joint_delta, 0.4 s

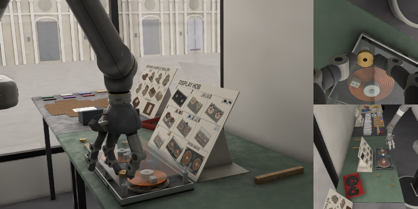R joints 60 39 11 116 -24 31 -154, 360 -370 949, 0 0 -100, -33 94 0, 23, tips 0 -25 175, 30 95 176, 0 21 177, -30 94 176. Torso joints 896. Base. Camera -5 -1200 1292, 49 85 -19, 86 -50 -4

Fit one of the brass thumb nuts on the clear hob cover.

R505503504501501492501485t500507498i500500500m500489496r500500500
